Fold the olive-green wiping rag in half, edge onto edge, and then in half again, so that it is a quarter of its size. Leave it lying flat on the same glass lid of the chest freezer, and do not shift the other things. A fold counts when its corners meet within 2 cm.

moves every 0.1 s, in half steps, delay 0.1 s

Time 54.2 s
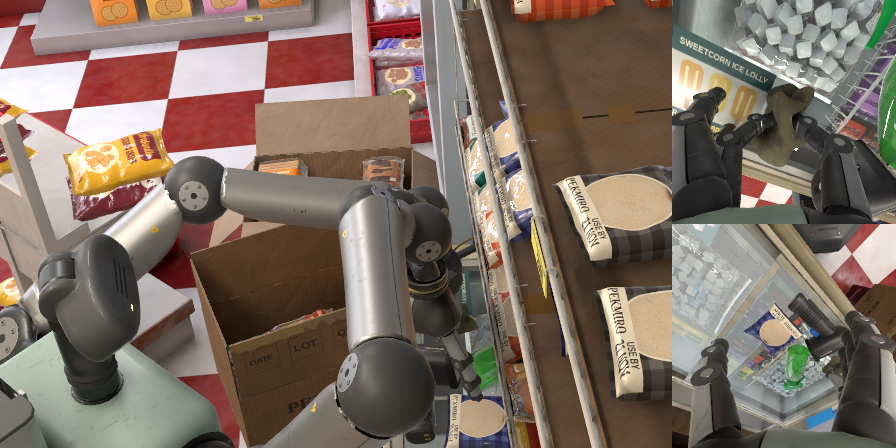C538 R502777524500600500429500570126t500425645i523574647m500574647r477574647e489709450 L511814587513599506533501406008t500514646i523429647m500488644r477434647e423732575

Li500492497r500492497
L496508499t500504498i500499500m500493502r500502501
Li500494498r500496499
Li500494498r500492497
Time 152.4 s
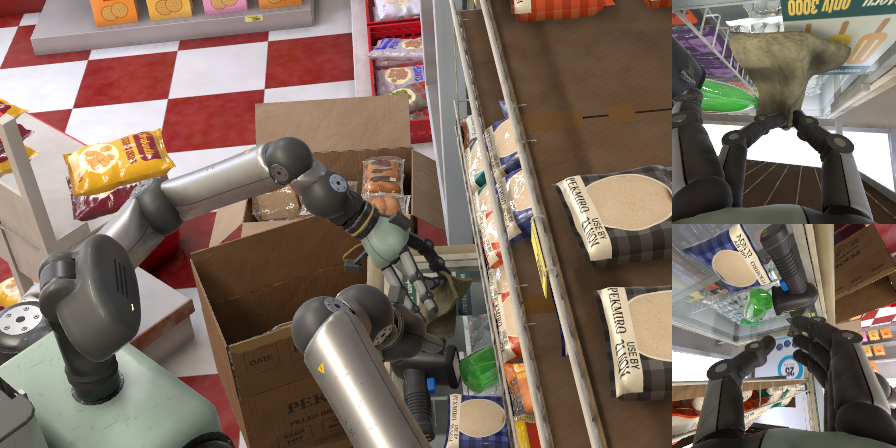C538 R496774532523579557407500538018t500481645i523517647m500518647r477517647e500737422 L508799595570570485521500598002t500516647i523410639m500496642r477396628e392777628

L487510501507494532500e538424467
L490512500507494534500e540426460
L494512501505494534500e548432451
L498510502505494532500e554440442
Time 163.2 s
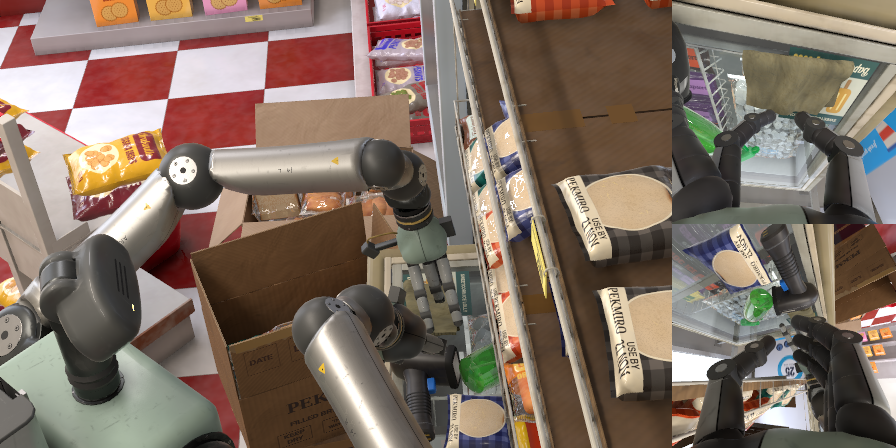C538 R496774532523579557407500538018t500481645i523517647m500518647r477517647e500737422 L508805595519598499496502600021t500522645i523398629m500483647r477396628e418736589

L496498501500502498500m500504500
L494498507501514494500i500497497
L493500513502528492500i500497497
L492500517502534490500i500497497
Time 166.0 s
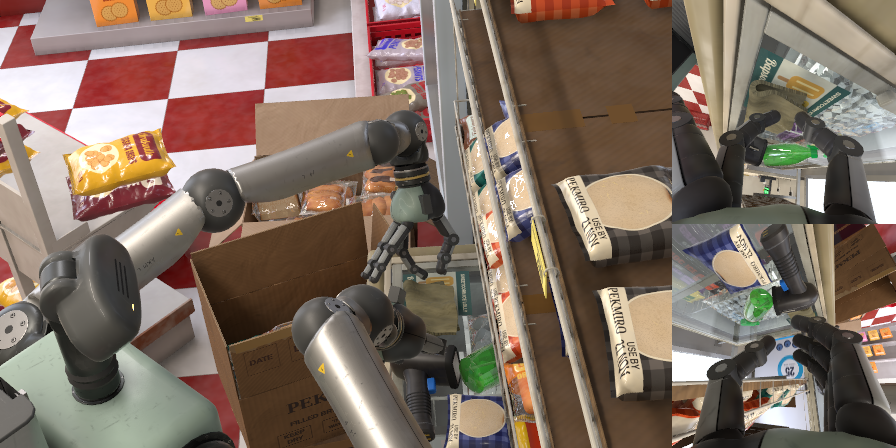C538 R496774532523579557407500538018t500481645i523517647m500518647r477517647e500737422 L505809613510588454594507533015t500522645i523398629m500489647r477396628e423752596

Li500497498
L496500499i500497498
Li500497498
hold
Li500498498
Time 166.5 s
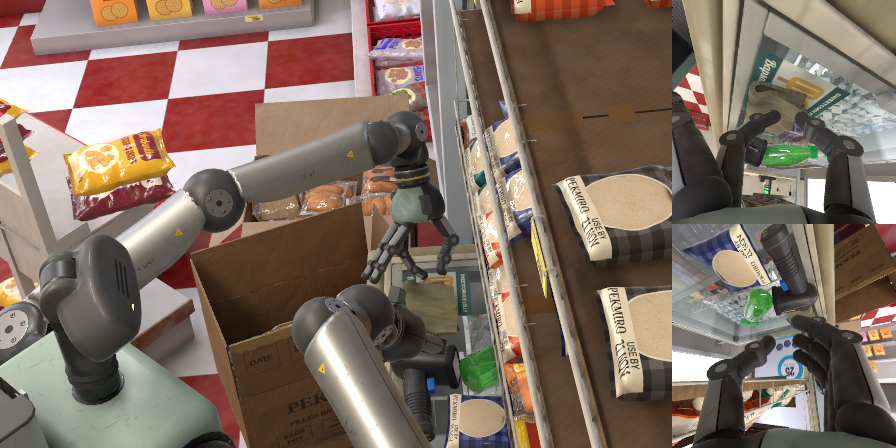C538 R496774532523579557407500538018t500481645i523517647m500518647r477517647e500737422 L505810613510588454594507533015t500522645i523397629m500489647r477396628e423752596

L494504499500500502500i500500499e496502507
L492514500499500504500i500501501e488500516
L492518500i500501501e491502514
L494520499
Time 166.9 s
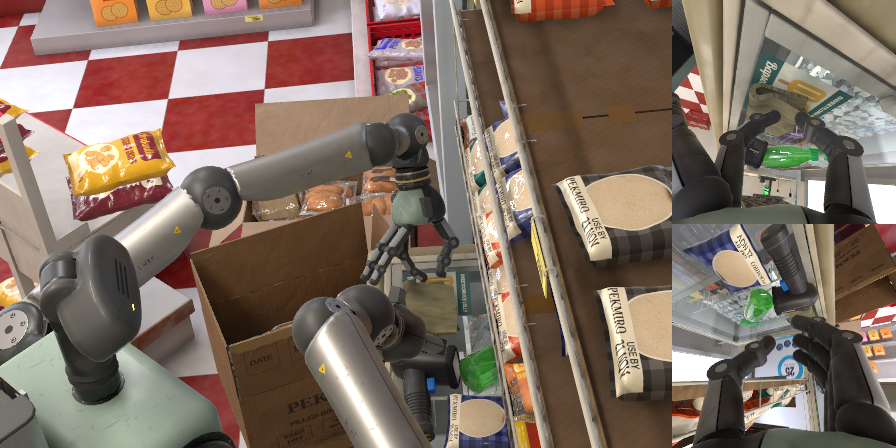C538 R496774532523579557407500538018t500481645i523517647m500518647r477517647e500737422 L504811613508588453594508533015t500522645i523396628m500489647r477396628e421752597

L497516497498500502500
L496512501
L496508501500500500500
hold
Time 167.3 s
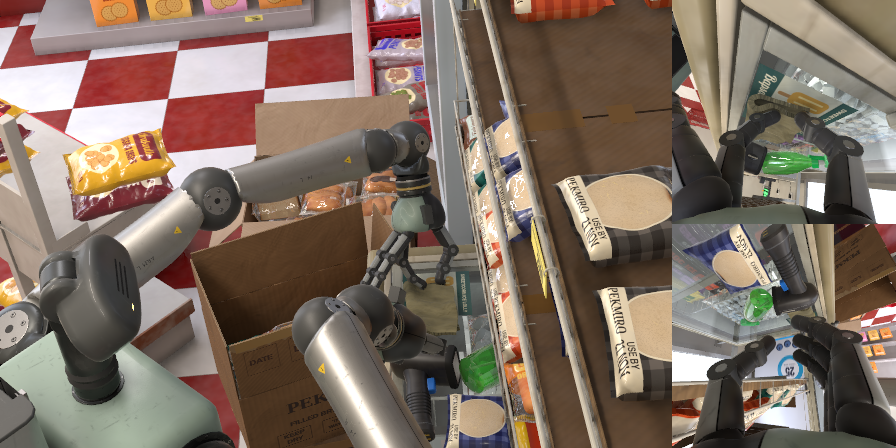C538 R496774532523579557407500538018t500481645i523517647m500518647r477517647e500737422 L504815613507588452594510533015t500521645i523396628m500489647r477396628e421754598

hold
hold
Lm500497499
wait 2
Lm500496500
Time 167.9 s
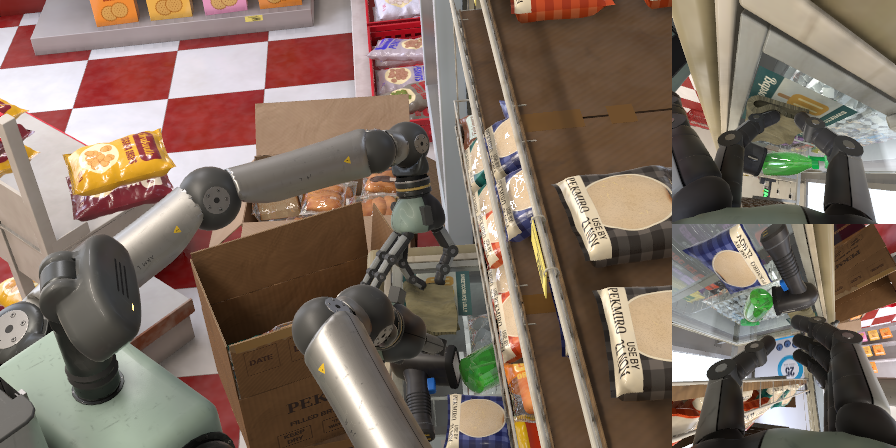C538 R496774532523579557407500538018t500481645i523517647m500518647r477517647e500737422 L504815613508588453594509533016t500521645i523396628m500488646r477396628e421753599

Lm500495500
hold
Lm500495500
Lm500494501
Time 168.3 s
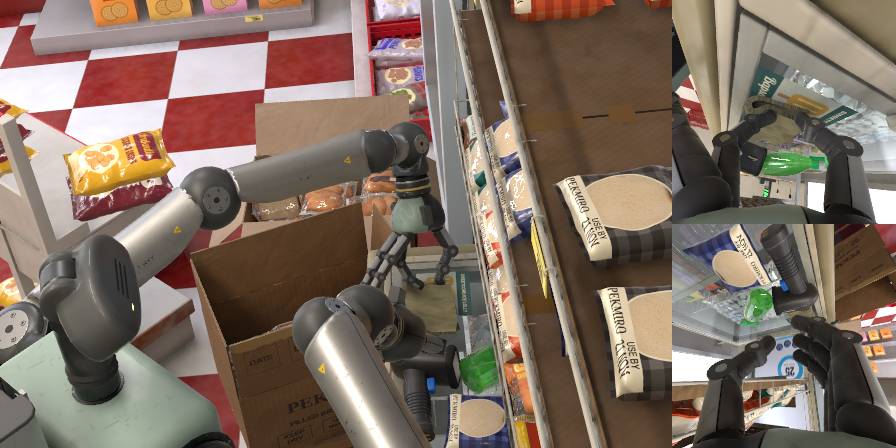C538 R496774532523579557407500538018t500481645i523517647m500518647r477517647e500737422 L504815613508588453594509533020t500521645i523396628m500484645r477396628e421753599

Lm500494501
Lm500494501
Lm500494501
Lm500494501
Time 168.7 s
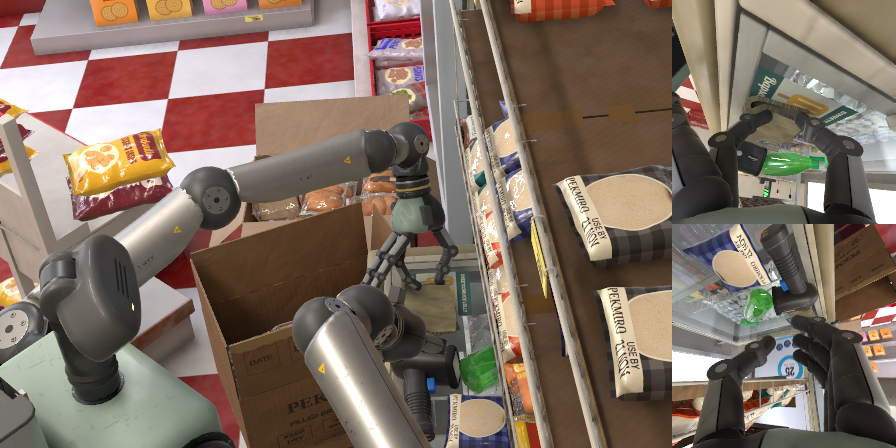C538 R496774532523579557407500538018t500481645i523517647m500518647r477517647e500737422 L504815613508588453594509533025t500521645i523396628m500479646r477396628e421753599

Lm500494500
Lm500494500
Lm500493501
Lm500493501
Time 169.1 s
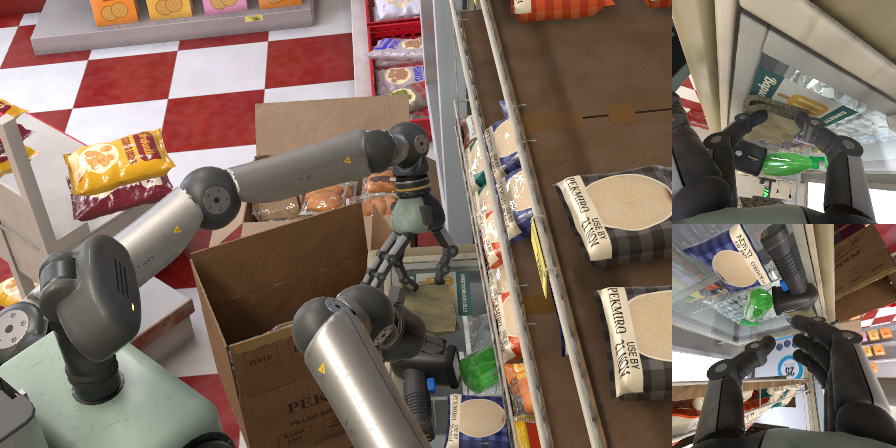C538 R496774532523579557407500538018t500481645i523517647m500518647r477517647e500737422 L504815613508588453594509533030t500521645i523396628m500473646r477396628e421753599

Lm500493501
Lm500494500
Lm500494500
Lm500494500
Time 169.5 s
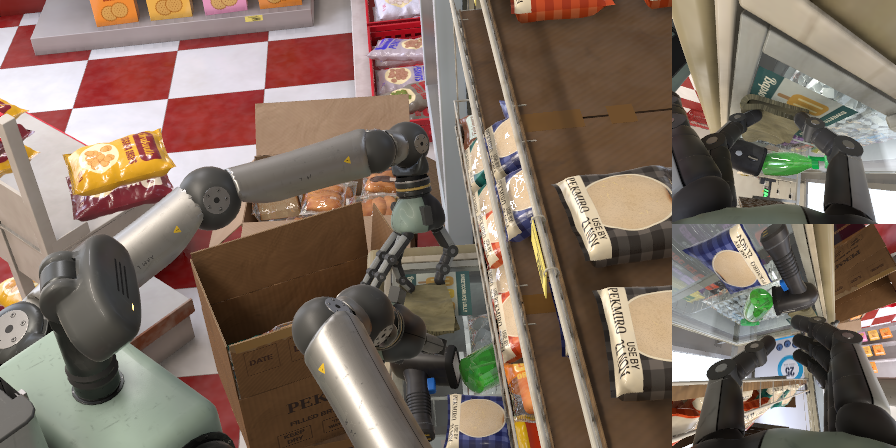C538 R496774532523579557407500538018t500481645i523517647m500518647r477517647e500737422 L504815613508588453594509533037t500521645i523396628m500466647r477396628e421753599

Lm500495500
hold
hold
L497492497
L497482497500500498500
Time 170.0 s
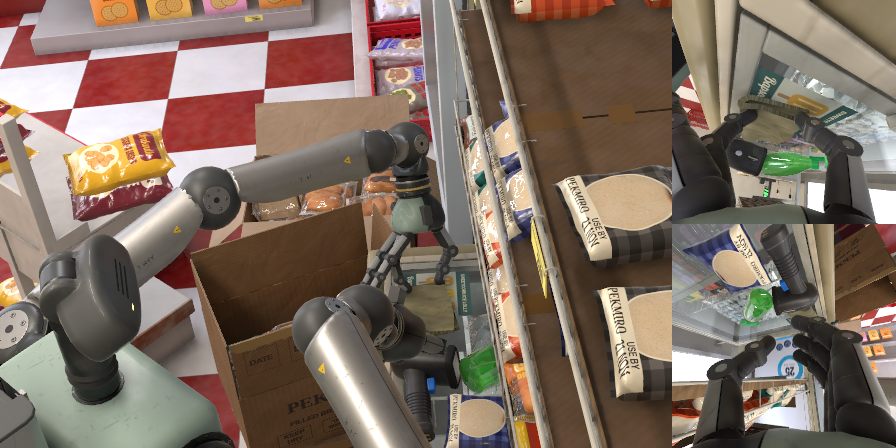C538 R496774532523579557407500538018t500481645i523517647m500518647r477517647e500737422 L504815613508588453594509533042t500521645i523396628m500462647r477396628e421753599

L496472499505504495500e504488493
L496468499508510492500
L495466493513516487500
L494468490516518485500
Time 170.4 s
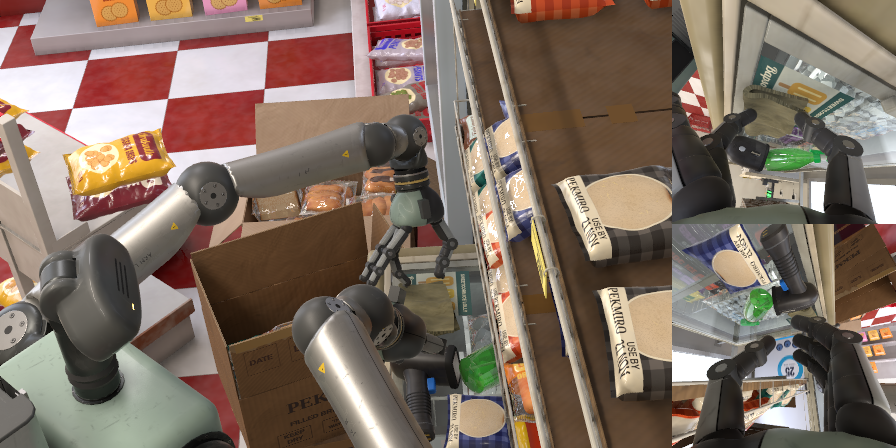C538 R496774532523579557407500538018t500481645i523517647m500518647r477517647e500737422 L504810613509589455595505530042t500521645i523396628m500461647r477396628e420749597

L493478494510512490500
L497492497
hold
hold
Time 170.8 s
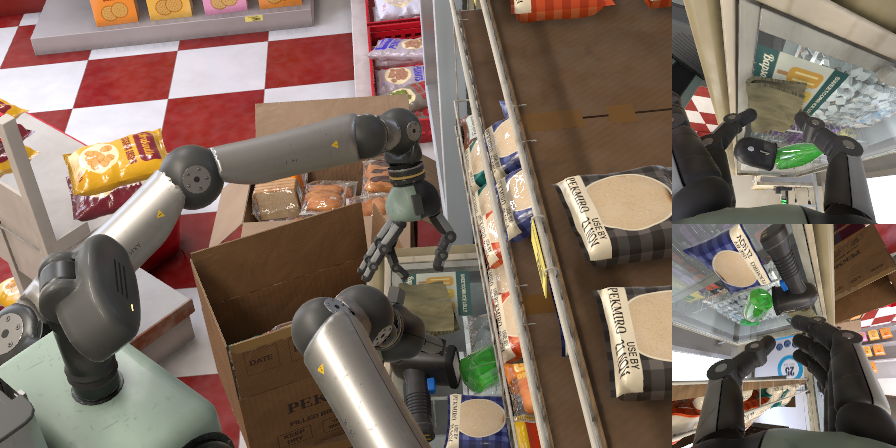C538 R496774532523579557407500538018t500481645i523517647m500518647r477517647e500737422 L504806612512591461598496521042t500521645i523396628m500461647r477396628e417742597

Lt500508500m500505500
Lt500509500
Lt500509500m500504500
L496498499t500509500
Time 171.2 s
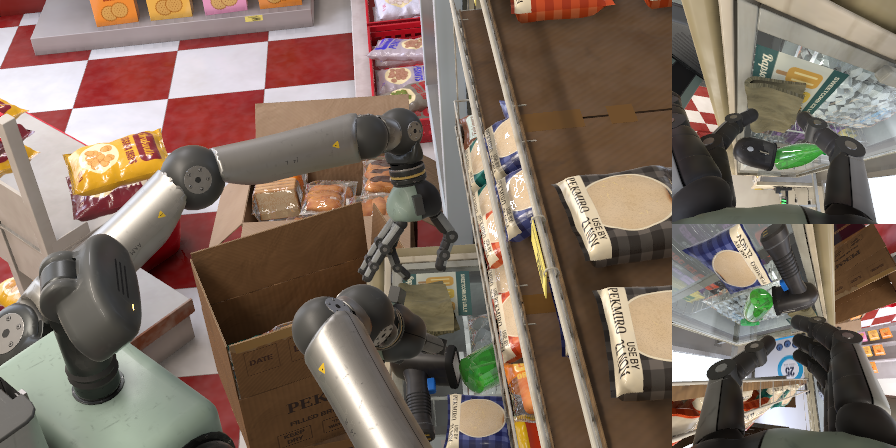C538 R496774532523579557407500538018t500481645i523517647m500518647r477517647e500737422 L504806612512591461598496521043t500524645i523396628m500463647r477396628e417742597

Lt500509500
Lt500508500
hold
hold
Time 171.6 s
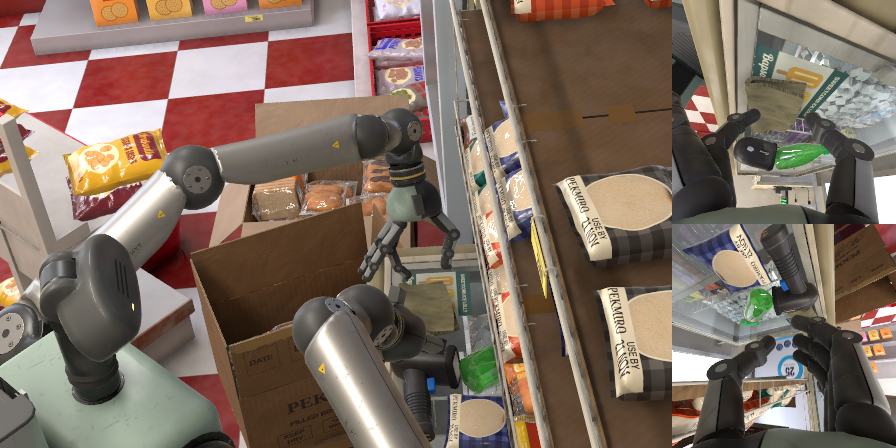C538 R496774532523579557407500538018t500481645i523517647m500518647r477517647e500737422 L504806611512591461598496521052t500535645i523396628m500465647r477396628e417742597

hold
hold
hold
L498498502e516516491
Le524524485
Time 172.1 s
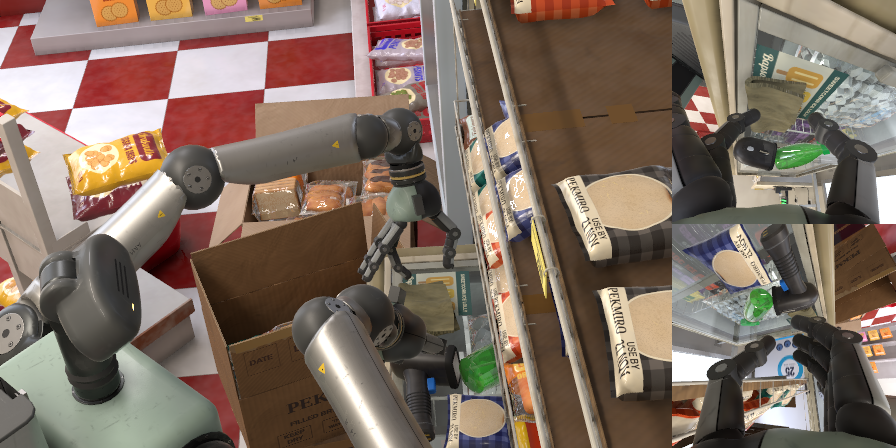C538 R496774532523579557407500538018t500481645i523517647m500518647r477517647e500737422 L504806612512591461598496521055t500537645i523396628m500465647r477396628e417741597

Le524526483
Le525526481
Le527530479
Le527532477
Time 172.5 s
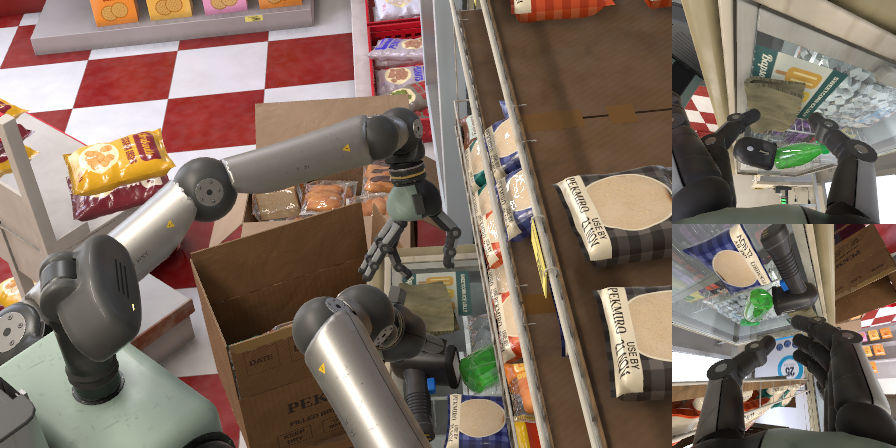C538 R496774532523579557407500538018t500481645i523517647m500518647r477517647e500737422 L504806612512591461598496521055t500537645i523396628m500465647r477396628e421746594

L497498493503510497500
L499498487510522492500
L499496487512530490500
L499496485512532490500
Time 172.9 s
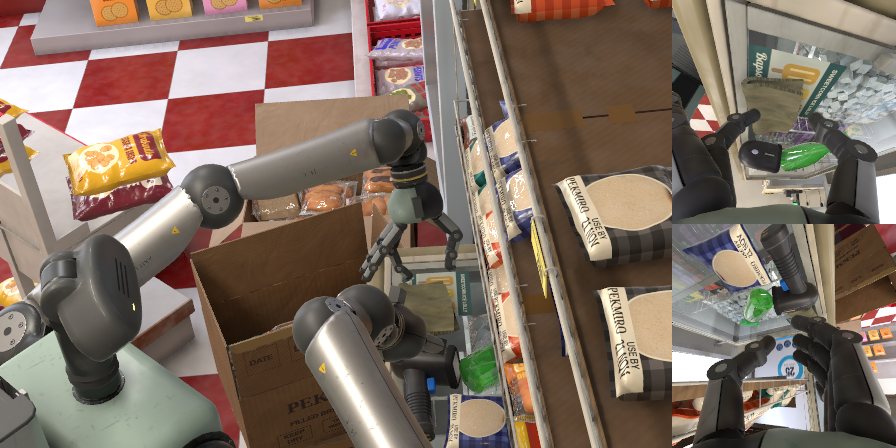C538 R496774532523579557407500538018t500481645i523517647m500518647r477517647e500737422 L504806610511593464599492510055t500537645i523396628m500465647r477396628e423747591

L501498486512532490500
L499496485513532488500
L499496485513534488500
L499496485513532488500
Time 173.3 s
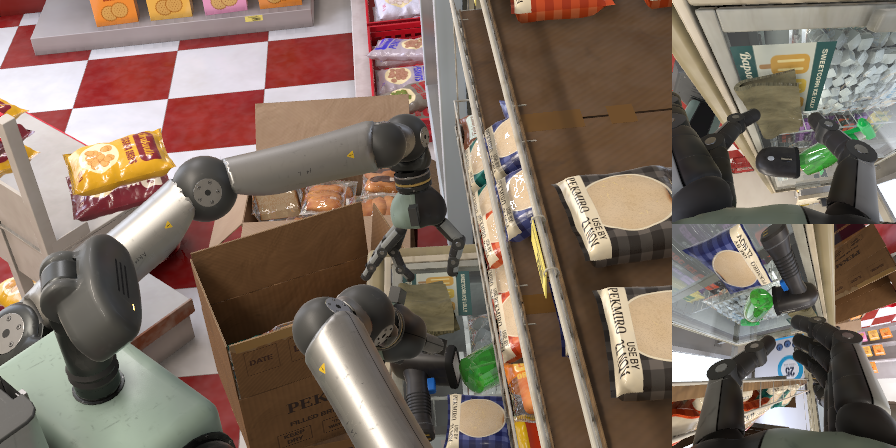C538 R496774532523579557407500538018t500481645i523517647m500518647r477517647e500737422 L505806608510595469598486488055t500537645i523396628m500465647r477396628e422742590

L501498486513532488500
L501498488513532488500
L501498486512532490500
L501498486512532490500
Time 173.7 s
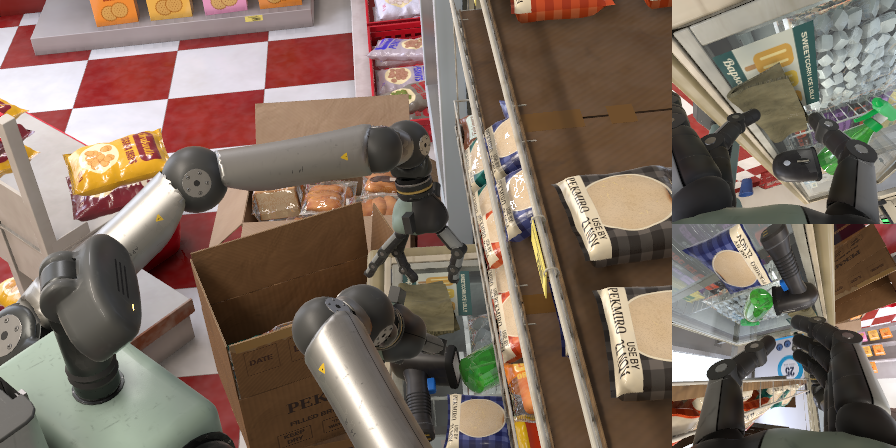C538 R496774532523579557407500538018t500481645i523517647m500518647r477517647e500737422 L506806605511597477589480460055t500537645i523396628m500465647r477396628e419737589

L503500488514532491500
L503502488516532493500
L503502486515532495500
L503502484515532495500
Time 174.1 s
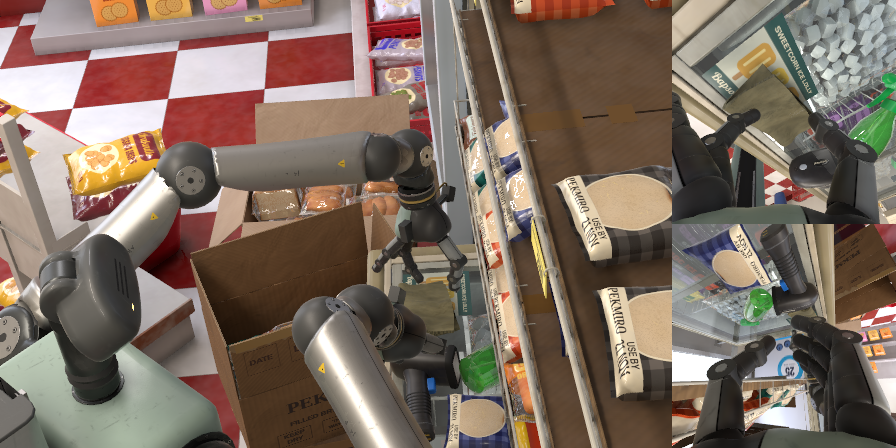C538 R496774532523579557407500538018t500481645i523517647m500518647r477517647e500737422 L507806603512598484577481440055t500537645i523396628m500465647r477396628e418733586

L505502487515532495500
L505502489517532496500
L503504486517532498500e511502478
L505504487517532496500e510504482
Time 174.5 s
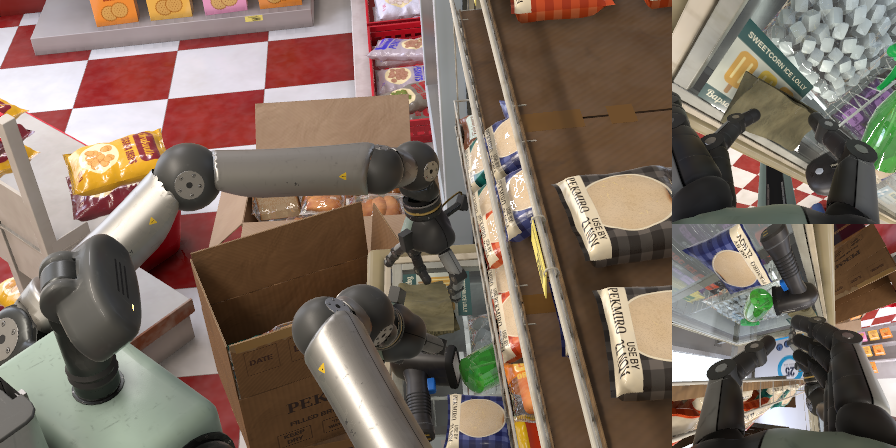C538 R496774532523579557407500538018t500481645i523517647m500518647r477517647e500737422 L509807600512599495557489419055t500537645i523396628m500465647r477396628e419730581

L505506487515532495500e509502486
L503504486515532497500e505498485
L503504486515532497500e505498485
L505506489517530496500e505500489
